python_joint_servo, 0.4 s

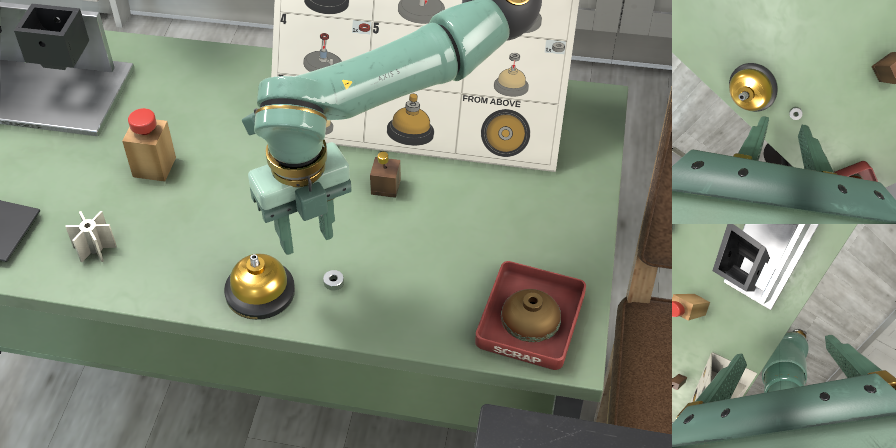R joints 108 25 -114 97 -104 83 -136, 469 -105 254, 0 0 -100, 0 -100 0, 110. L joints 37 47 -27 72 87 -109 121, 483 468 101, 0 0 -100, -99 13 0, 42. Torso joints 380. Base. Camera 852 1260 1114, -30 -58 -75, -85 52 -6
right.servo_j([1.886, 0.432, -1.992, 1.699, -1.815, 1.456, -2.369])
right.gripper.move(0.110)
left.servo_j([0.651, 0.820, -0.466, 1.248, 1.525, -1.911, 2.119])
left.gripper.move(0.042)
torso.move(0.380)
base.move(0.000, 0.000, 0.000)

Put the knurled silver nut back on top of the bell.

left.servo_j([0.551, 0.836, -0.440, 1.233, 1.481, -1.796, 2.225])
